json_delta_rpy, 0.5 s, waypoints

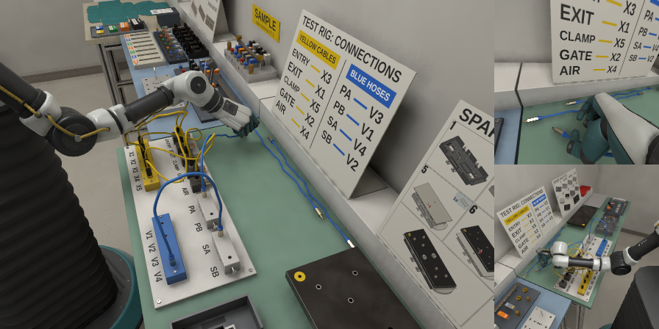R 585 -366 898, 37 18 -91, 45 -89 0, 9, tips 17 30 106, 18 64 108, 7 44 74, -10 40 66, -22 39 59. Base. Camera -39 -973 1480, 56 53 -64, 69 -73 0

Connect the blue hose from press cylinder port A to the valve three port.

{"arm": {"position": {"x": 3.7, "y": 5.1, "z": -14.9}, "rotation": {"roll": 0.5, "pitch": -1.2, "yaw": -0.6}, "grip": 0.10, "index": {"index_x": 0.0, "index_y": 0.3, "index_z": 0.0}, "middle": {"middle_x": 0.0, "middle_y": 0.0, "middle_z": -0.1}, "ring": {"ring_x": 0.0, "ring_y": 0.0, "ring_z": 0.1}, "little": {"little_x": 0.2, "little_y": 0.0, "little_z": -0.3}}, "base": {"forward": 0.1, "left": 0.2, "turn_left": 0.0}}
